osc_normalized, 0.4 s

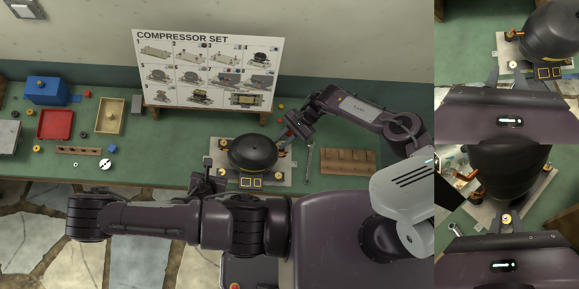R 436 75 60, -48 56 -67, 75 66 1, 21. L 292 306 129, 56 -10 -82, -17 -98 1, 32. Base. Camera -15 275 1339, 32 2 -95, 5 -100 0

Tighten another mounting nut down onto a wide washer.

[0.001, -0.005, -0.005, 0.000, -0.001, 0.005, 1.00, 0.000, -0.003, 0.001, 0.000, 0.000, 0.000, 0.41, 0.000, 0.000, 0.000]
